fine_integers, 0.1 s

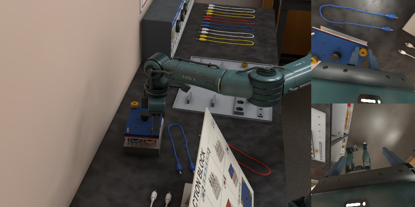R 382 -165 327, 0 0 -100, 0 -100 0, 110. L 184 728 100, 0 0 -100, -94 34 0, 24. Base. Camera -882 1143 889, 79 -31 -52, -35 -94 2
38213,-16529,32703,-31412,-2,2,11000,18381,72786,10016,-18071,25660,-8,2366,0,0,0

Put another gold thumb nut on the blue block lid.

38215,-16515,32692,-31414,1,0,11000,18399,72785,9923,-22809,21556,3,3767,-1,-5,-2
